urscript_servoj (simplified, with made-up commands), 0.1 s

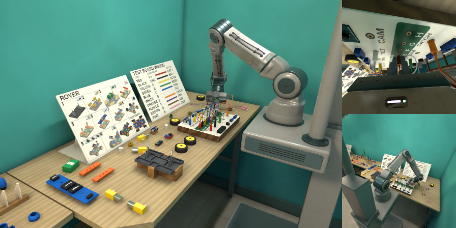R joints 6 59 -37 106 -125 -80 -3, 426 -127 61, -18 66 -73, -97 -26 1, 10. Torso joints 531. Base. Camera -73 1168 609, 47 -80 -38, -85 -52 2
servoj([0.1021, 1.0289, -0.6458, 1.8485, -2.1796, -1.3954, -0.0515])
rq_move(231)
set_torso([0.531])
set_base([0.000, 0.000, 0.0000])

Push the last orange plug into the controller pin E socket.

servoj([0.1023, 1.0375, -0.6422, 1.8463, -2.1744, -1.3857, -0.0542])
rq_move(254)
set_base([0.000, 0.000, 0.0002])
